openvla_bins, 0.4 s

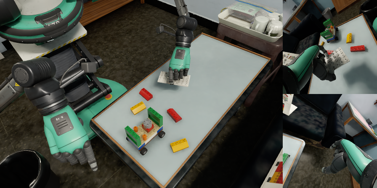R -133 141 473, 8 65 75, 49 63 -60, 53, tips 15 0 124, 15 93 125, 6 43 74, -10 40 66, -21 39 60. L 140 -66 812, 8 65 76, 33 -73 60, 30, tips 16 -17 109, 16 -78 109, 6 -45 64, -10 -42 58, -22 -41 53. Camera 699, -8 -65 -76

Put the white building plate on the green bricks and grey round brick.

128 128 128 128 128 128 141 128 128 128 128 128 128 128 128 128 128 128 128 128 128 128 101 154 82 124 81 73 38 128 126 126 128 130 126 128 128 128 128 128 127 128 128 128
